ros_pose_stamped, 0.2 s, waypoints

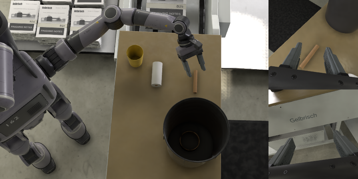R 296 -323 1161, 65 59 -47, 67 -74 0, 94. L 473 663 1180, 72 -21 -66, -28 -96 0, 55. Camera 838 98 2827, -27 18 -94, 65 75 -4
right_pose: {position: {x: 0.2963, y: -0.3230, z: 1.1614}, orientation: {x: -0.802, y: -0.307, z: -0.478, w: 0.185}}
right_gripper: {position: 0.0940}
left_pose: {position: {x: 0.4726, y: 0.6629, z: 1.1798}, orientation: {x: 0.903, y: -0.128, z: 0.407, w: 0.057}}
left_gripper: {position: 0.0550}

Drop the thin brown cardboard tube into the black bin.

right_pose: {position: {x: 0.2965, y: -0.3233, z: 1.1613}, orientation: {x: -0.802, y: -0.306, z: -0.478, w: 0.185}}
left_pose: {position: {x: 0.4690, y: 0.6655, z: 1.1456}, orientation: {x: 0.904, y: -0.134, z: 0.401, w: 0.060}}
